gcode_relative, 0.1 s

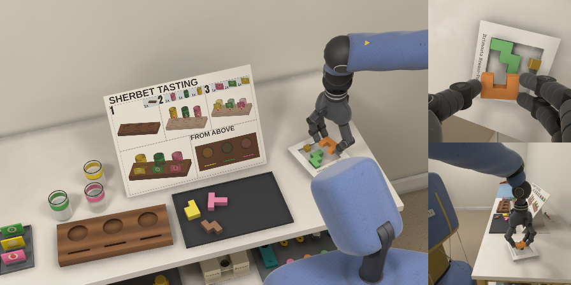R 706 -38 76, 2 0 -100, 79 61 2, 49, tips 0 -36 177, 15 35 178, -15 35 178. Base. Camera -583 230 1389, 70 4 -71, 0 -100 -5

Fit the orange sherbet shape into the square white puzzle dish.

G91 G1 X1.9 Y-2.5 Z-4.6 A-0.2 B0.1 C-1.9 S34.1
